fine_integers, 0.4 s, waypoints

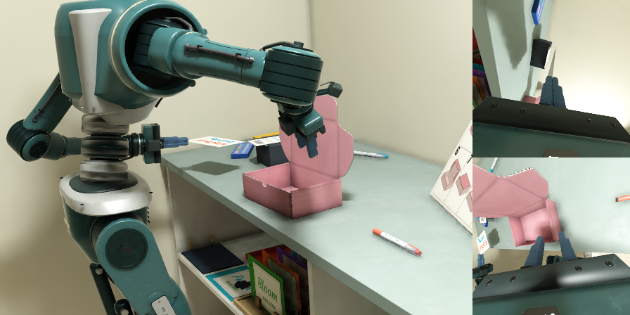R 380 -169 982, 37 41 -83, 9 -91 -41, 30. L 286 397 909, 99 -13 -8, 8 2 100, 0. Base. Camera -323 -1408 1338, 38 89 -25, 91 -41 -8
38013,-16878,98226,-26561,-108,-5330,2985,28566,39749,90857,13081,11782,10561,0,0,0,0

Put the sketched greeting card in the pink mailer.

37983,-16867,98212,-26563,-108,-5333,2985,33388,25653,93198,15380,12537,6395,10,-16,-5,3
